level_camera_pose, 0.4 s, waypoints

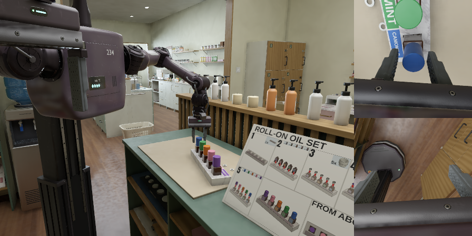R -165 51 267, 0 100 0, -43 0 -90, 110. L 109 374 1102, 0 100 0, -100 0 -2, 45. Base. Camera 478, 0 23 97, 100 1 0
R459513317500600500457500410110 L527594526500600500400500498045 B500500500

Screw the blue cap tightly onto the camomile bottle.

L527578525500600500400500499045
